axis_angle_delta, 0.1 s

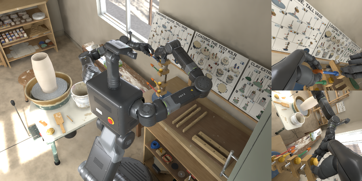R 463 49 391, 44 7 -89, -16 99 -1, 18, tips 14 30 124, 24 64 125, 6 63 125, -10 40 60, -21 40 54. L 497 178 365, -22 -93 -31, -97 23 0, 8, tips 15 -36 125, 23 -57 126, 6 -59 125, -10 -43 56, -22 -41 51. Base. Camera -620 -736 1315, 54 51 -67, 69 -73 0

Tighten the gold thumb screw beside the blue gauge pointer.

right position: 0.0 0.0 0.0; rotation: 0.01 -0.01 -1.00 21.5; gripper: 0.3; thumb: 0.2 1.1 -0.3; index: -0.1 -0.6 -0.2; middle: 0.0 -0.5 -0.2; ring: -0.1 0.0 -0.2; little: 0.0 0.0 -0.2
left position: 0.0 0.0 0.0; gripper: 0.0; thumb: 0.2 -1.3 -0.4; index: -0.1 0.7 -0.3; middle: 0.0 0.6 -0.2; ring: 0.0 0.0 0.0; little: 0.0 0.0 0.1
base: 0.0 0.0 0.0
